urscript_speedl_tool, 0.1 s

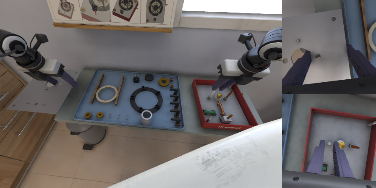R 335 408 357, 3 95 31, 100 0 -8, 20. L -351 427 394, 3 95 31, 99 0 -10, 81. Base. Head -20 52. Camera 517, 0 79 62, 100 0 0

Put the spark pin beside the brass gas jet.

speedl(in_tool([-0.015, -0.045, -0.022, -0.05, -0.09, 0.26]), a=5) # right
rq_move(216) # right
speedl(in_tool([0.000, 0.000, 0.000, 0.00, 0.00, 0.00]), a=5) # left
rq_move(113) # left
set_base([0.000, 0.000, 0.00])
set_head([0.00, 0.00])
